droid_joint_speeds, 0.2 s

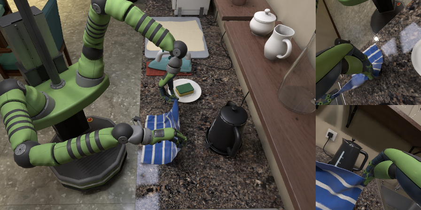R joints 19 84 86 76 70 -34 -162, 817 117 169, 36 43 -83, 59 58 56, 0, tips 14 35 146, 24 45 145, 6 46 144. L joints -40 34 -61 93 -149 -69 13, 635 304 169, 49 12 -87, 59 69 42, 0, tips 14 -35 146, 24 -48 144, 7 -49 144. Torso joints 480. Camera 1096 -303 991, -45 47 -76, 72 70 1

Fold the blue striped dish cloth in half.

[-0.09, 0.09, -0.04, -0.18, -0.01, 0.17, -0.08, 1.00, 0.000, 0.000, 0.000, 0.000, 0.000, 0.000, 0.000, 0.000, 0.000, 0.14, 0.08, 0.04, -0.06, 0.05, 0.06, -0.11, 1.00, 0.000, 0.000, 0.000, 0.000, 0.000, 0.000, 0.000, 0.000, 0.000, 0.000]
